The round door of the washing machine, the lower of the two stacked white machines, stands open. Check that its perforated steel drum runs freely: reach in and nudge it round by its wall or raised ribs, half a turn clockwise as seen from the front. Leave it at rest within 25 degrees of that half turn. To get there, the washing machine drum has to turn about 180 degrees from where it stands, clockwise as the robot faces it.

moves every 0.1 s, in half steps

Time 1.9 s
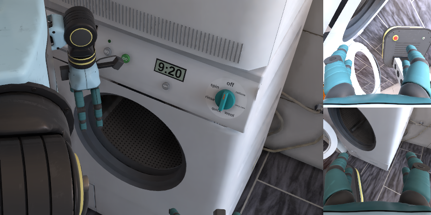C545 R533706374496551586600505501112t519434631i519566631m481566631r481434631e475653286 L465693443500600500531500405112t519566631i519434631m481434631r481566631e391639424

Lt500499500i500501500m500501500r500499500
L502510493501502494500t500488500i500512500m500512500r500488500
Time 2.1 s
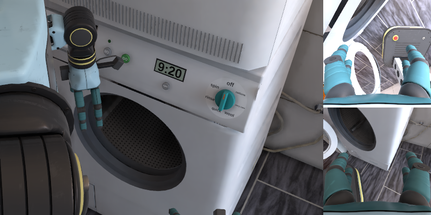C545 R533706374496551586600505501112t519434631i519566631m481566631r481434631e475653286 L465693443500600500531500405112t519565631i519435631m481435631r481565631e391639424

L505528481503508488500t500488500i500512500m500512500r500488500
L511546469506514478500t500489500i500511500m500511500r500489500
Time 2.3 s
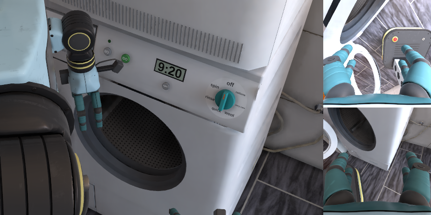C545 R533706374496551586600505501112t519434631i519566631m481566631r481434631e475653286 L466696441504600501529500404095t519555631i519444631m481444631r481556631e390639423

L516556462508520471500t500489500i500511500m500511500r500489500
L522556463512522466500t500489500i500511500m500511500r500489500
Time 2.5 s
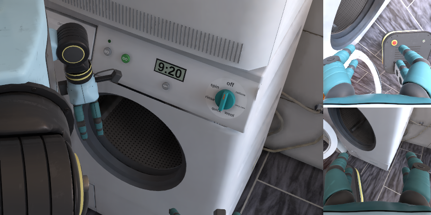C545 R533706374496551586600505501112t519434631i519566631m481566631r481434631e475653286 L468701438512599503523500403083t519549631i519450631m481450631r481550631e388636421

L527548466515524463500t500489500i500511500m500511500r500489500
L532538473519524463500t500489500i500511500m500511500r500489500
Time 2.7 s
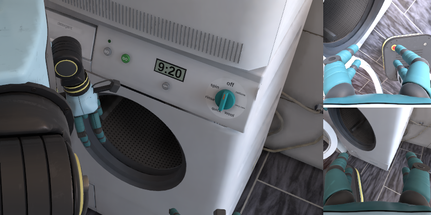C545 R533706374496551586600505501112t519434631i519566631m481566631r481434631e475653286 L470705436522597506516502401069t519542631i519456631m481456631r481544631e385634420

L536528478522522463500t500496500i500510500m500510500r500490500
L538520484522522463500t500496500i500504500m500504500r500496500
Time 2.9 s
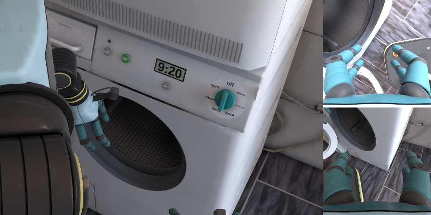C545 R533706374496551586600505501112t519434631i519566631m481566631r481434631e475653286 L474707434533594510511507401060t519538631i519462632m481462632r481538632e384632418

L540514487523522465500t500497500i500504500m500504500r500496500
L544506489526520465500t500494499i500508499m500508499r500492499
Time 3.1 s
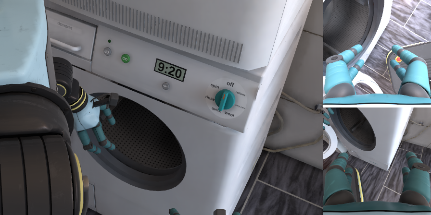C545 R533706374496551586600505501112t519434631i519566631m481566631r481434631e475653286 L477709433543589514505513401056t519536631i519463632m481463632r481537632e383631417

L548500493527520466500t500499500i500501500m500501500r500499500
L551496494530518467500t500494499i500510499m500510499r500490499
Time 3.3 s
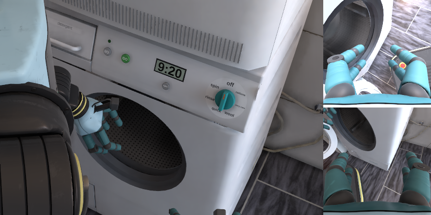C545 R533706374496551586600505501112t519434631i519566631m481566631r481434631e475653286 L481708432552584519502521402052t519534631i519466631m481466631r481534631e384631415

L554492494531518468500t500501500i500498500m500498500r500502500
L551490494529516472500i500498500m500498500e517510459
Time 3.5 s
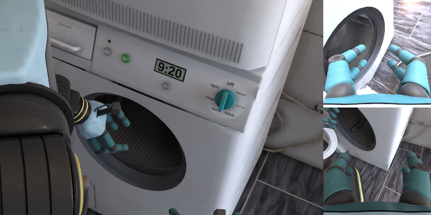C545 R533706374496551586600505501112t519434631i519566631m481566631r481434631e475653286 L486708432560577523499530404048t519533631i519468631m481468631r481532631e385632411

L544490494526512478500e519510463
L530494497518508484500
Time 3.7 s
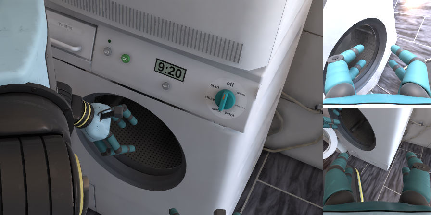C545 R533706374496551586600505501112t519434631i519566631m481566631r481434631e475653286 L490707432565571526498536407052t519534631i519466631m481466631r481535631e386633408

L516496498r500501500
hold
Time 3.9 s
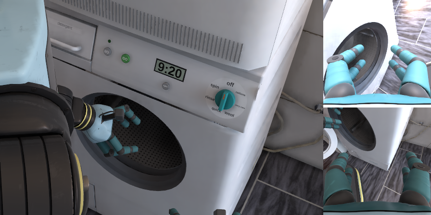C545 R533706374496551586600505501112t519434631i519566631m481566631r481434631e475653286 L491707432567569527498539408053t519535631i519466631m481466631r481535631e387633406

hold
L500500500
hold
L500502500
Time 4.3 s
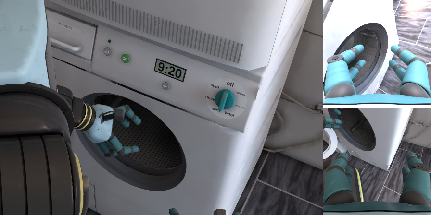C545 R533706374496551586600505501112t519434631i519566631m481566631r481434631e475653287 L491706432568568527498539408053t519535631i519465631m481465631r481535631e387633406

R500506500e500508500 L500508500e500508497
R500518500e500520500 L500518500e500520497
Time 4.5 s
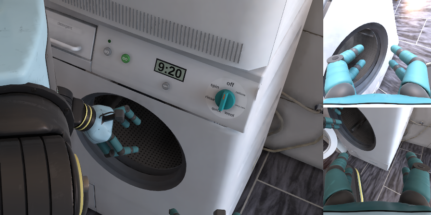C545 R533707374496551586600505501112t519434631i519566631m481566631r481434631e475653287 L491707432568568527498539408053t519535631i519465631m481465631r481535631e388634406

R500534500e499534498 L500532500e499534498
R500548500e500546500 L500546500e500546500
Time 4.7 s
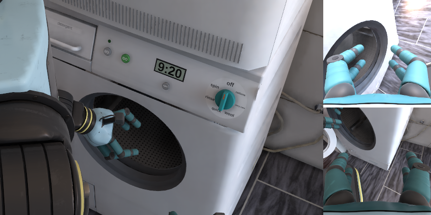C545 R533710374496551586600505501112t519434631i519566631m481566631r481434631e475655287 L492710432568568527498539408053t519535631i519465631m481465631r481535631e388636406

R498560501e500552503 L500560500e503554498
R498564501e501554504 L500566500e505558496
